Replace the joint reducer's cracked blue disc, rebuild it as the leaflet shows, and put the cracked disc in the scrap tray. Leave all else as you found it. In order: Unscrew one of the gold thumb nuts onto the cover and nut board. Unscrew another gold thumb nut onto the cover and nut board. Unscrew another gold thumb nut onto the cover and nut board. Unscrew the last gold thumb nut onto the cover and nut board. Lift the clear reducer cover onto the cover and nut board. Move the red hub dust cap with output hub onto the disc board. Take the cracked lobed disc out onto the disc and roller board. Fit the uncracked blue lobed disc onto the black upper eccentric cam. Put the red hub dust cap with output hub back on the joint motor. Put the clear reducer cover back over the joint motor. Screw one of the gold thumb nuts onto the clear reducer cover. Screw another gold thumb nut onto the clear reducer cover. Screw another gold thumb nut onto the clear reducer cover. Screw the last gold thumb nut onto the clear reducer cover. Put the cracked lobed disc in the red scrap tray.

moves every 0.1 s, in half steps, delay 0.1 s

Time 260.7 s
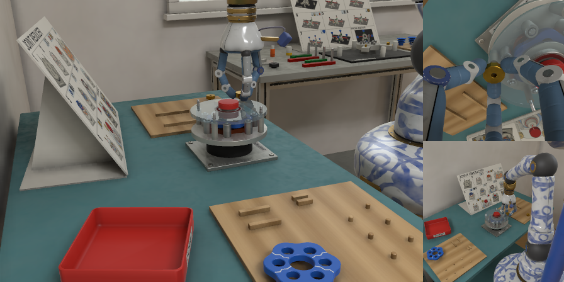C521 R515563486500600500416500446020t500483646i517508646m485509646e585460475

R500500500500620500500
R500500500498620501500
R500498500498620501500
R500498500498622501500
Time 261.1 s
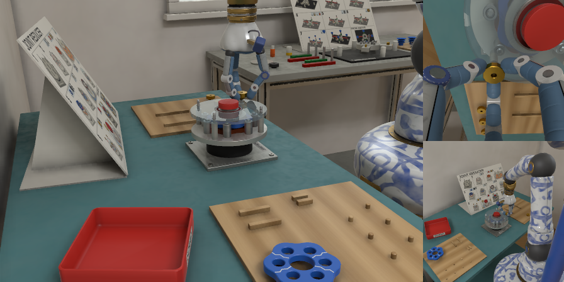C521 R515563486500600500405500532020t500482646i516509646m485509647e585460473

R500498500500620500500
R500500500500618500500
R500500500498620501500e498500501
R500498500498620501500
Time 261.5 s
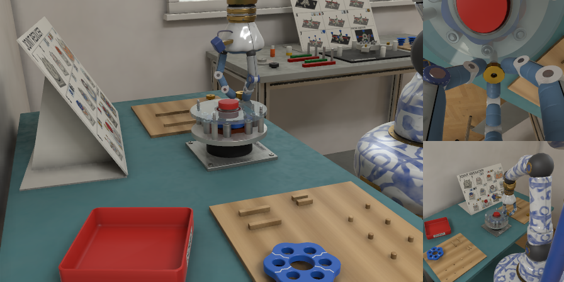C521 R515563485500600500466500594020t500482646i516509646m485509647e585460471

R500500500500622500500
R500500500500620500500
R500498500498612501500
R500498500500570500500
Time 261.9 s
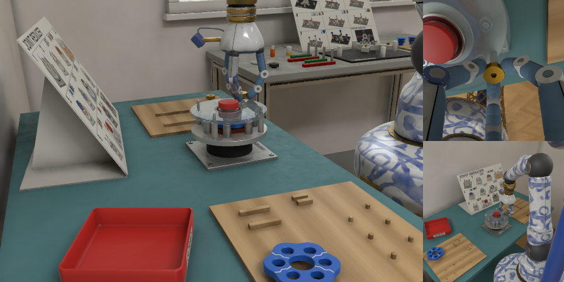C521 R515563485500600500552500585020t500482646i516509646m485509647e584460471

R500500500500524500500
R500500500500504500500t500510496i487495494m511490494
Rt500508496i489496495m509492495
hold
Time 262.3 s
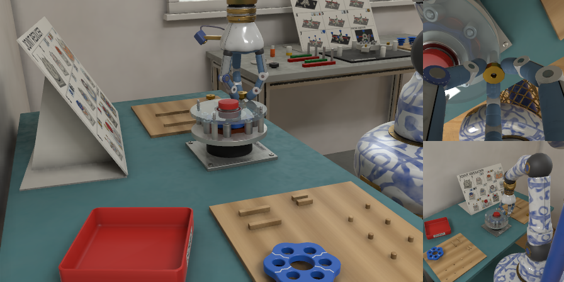C521 R515563485500600500576500565020t500482646i516509646m484509647e584460470

Rt500506497i492497496m507494496
Rt500502499i497499499m503498499
R500498500500498500500t500499500i501500500m499500500
R500498500500496500500t500499500m499501500
R500500500500486500500t500498500i501501500m499501500
